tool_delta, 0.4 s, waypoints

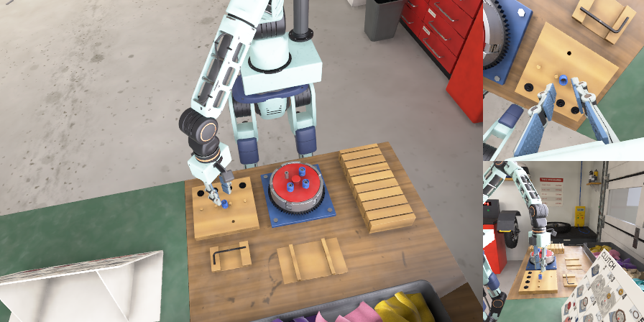R -165 809 539, 0 100 0, -60 1 -80, 33. Base. Camera 903, -10 77 62, 99 13 0

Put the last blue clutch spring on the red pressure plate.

R501499539499500500500 B500500500
